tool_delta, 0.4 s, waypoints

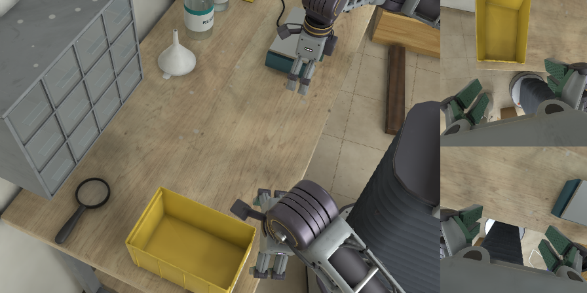R 237 845 789, 0 100 0, 42 0 91, 112. L 109 800 341, -10 96 27, 6 -26 96, 112. Camera 1920, 3 83 56, 100 -4 0

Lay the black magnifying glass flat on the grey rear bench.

R500500499 L525591514496510500500
